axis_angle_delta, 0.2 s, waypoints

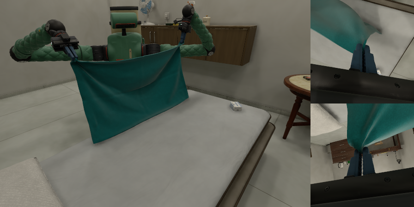R 811 -145 465, 63 54 -56, -66 75 0, 5. L 293 456 462, 21 -20 -96, -68 67 -29, 3. Camera 1639 199 614, -90 3 -44, 4 100 -2

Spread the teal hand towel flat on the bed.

right position: -0.8 -1.4 2.0; rotation: 0.59 -0.65 0.47 1.1; gripper: 0.0
left position: -0.3 -1.3 2.2; rotation: -0.40 -0.91 0.07 0.4; gripper: 0.1
